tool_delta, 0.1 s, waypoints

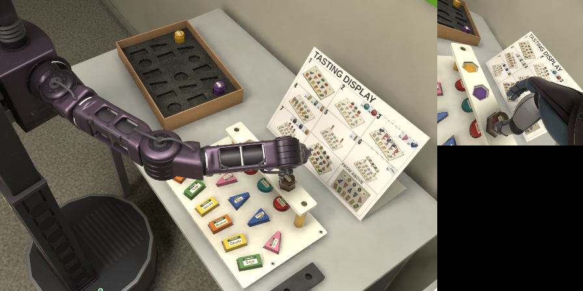R 177 946 684, -1 100 0, 47 0 88, 52, tips 13 6 105, 21 71 106, 6 71 105, -9 35 51, -18 33 46. Base. Camera 1119, 0 78 62, 100 0 0

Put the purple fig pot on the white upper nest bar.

R558546485500500500498t499501500i499499500m500500500r500500501l500500500 B500500500
